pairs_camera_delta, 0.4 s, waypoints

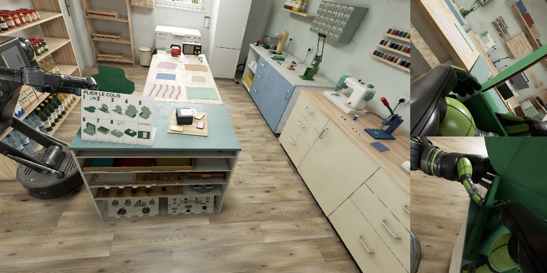R -832 -255 1426, -44 75 49, 13 -49 86, 96, tips 14 9 125, 15 116 119, 4 143 112, -16 136 106, -36 119 90. L -812 -335 1496, 73 43 -54, -69 39 -61, 72, tips 17 -1 124, 21 -87 125, 4 -88 125, -12 -93 122, -27 -88 110. Base. Camera 1701, 12 -77 -63

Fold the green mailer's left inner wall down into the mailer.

R: position x=+36 y=-1 z=-12 rotation rx=+2.3 ry=+1.0 rz=-1.9 thumb thumb_x=-1 thumb_y=+4 thumb_z=+0 index index_x=+5 index_y=-3 index_z=+1 ring ring_x=+0 ring_y=-1 ring_z=+0 | L: position x=-8 y=-11 z=+5 rotation rx=+0.1 ry=-0.5 rz=-0.5 grip=-8 thumb thumb_x=-1 thumb_y=-6 thumb_z=+0 index index_x=+0 index_y=+1 index_z=+0 middle middle_x=+0 middle_y=+1 middle_z=+0 ring ring_x=+0 ring_y=+0 ring_z=+0 little little_x=-1 little_y=-3 little_z=-1 | base forward=+0 left=+0 turn_left=+0.0
